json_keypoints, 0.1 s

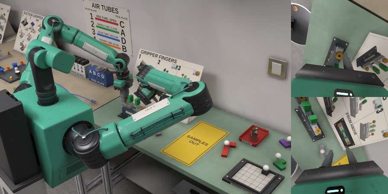R 597 -12 191, 53 24 -81, 85 -15 51, 43. L 562 224 99, 0 0 -100, 94 34 0, 24. Base. Camera -463 -1254 1128, 54 68 -50, 76 -64 -6
{"right": {"points": [533.2, -40.5, 288.6, 570.6, -6.8, 175.2, 624.0, -16.3, 207.5]}, "left": {"points": [561.4, 224.6, 219.4, 582.3, 231.8, 99.5, 541.3, 217.2, 99.3]}, "base": [0.0, 0.0, 0.000]}

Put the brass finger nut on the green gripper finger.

{"right": {"points": [532.9, -40.6, 288.8, 570.2, -6.8, 175.4, 623.7, -16.3, 207.8]}, "left": {"points": [561.2, 224.9, 212.4, 571.2, 228.2, 92.4, 552.4, 221.5, 92.4]}}
